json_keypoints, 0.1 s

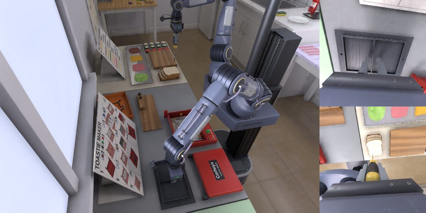R 320 -353 1110, 0 0 -100, 0 -100 0, 29. L 526 431 853, 0 0 -100, 0 -100 0, 22. Base. Camera 662 840 1691, -14 -71 -69, -98 20 -1
{"right": {"points": [319.4, -352.5, 1230.3, 319.7, -328.0, 1110.3, 319.5, -377.3, 1110.4]}, "left": {"points": [525.7, 430.7, 973.2, 526.3, 409.7, 853.2, 526.1, 451.7, 853.2]}, "base": [0.0, 0.0, 0.000]}

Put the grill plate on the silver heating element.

{"right": {"points": [319.5, -352.6, 1230.6, 319.7, -342.4, 1110.6, 319.6, -362.8, 1110.6]}, "left": {"points": [526.6, 429.2, 964.9, 527.3, 408.3, 844.9, 527.1, 450.3, 845.0]}, "base": [-0.1, -0.1, 0.000]}
